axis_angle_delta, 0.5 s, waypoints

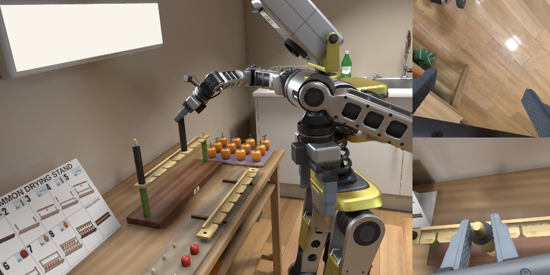R 472 -355 1126, 70 -30 -65, -39 -92 0, 25. L 220 400 1131, 0 0 -100, 0 100 0, 110. Base. Camera 477 1035 1489, -7 -95 -31, -99 10 -9

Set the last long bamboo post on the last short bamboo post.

right position: -7.6 -16.7 -0.3; rotation: 0.00 0.01 -1.00 18.8; gripper: 0.0
left position: 0.0 0.0 0.0
base: 0.0 0.0 0.0
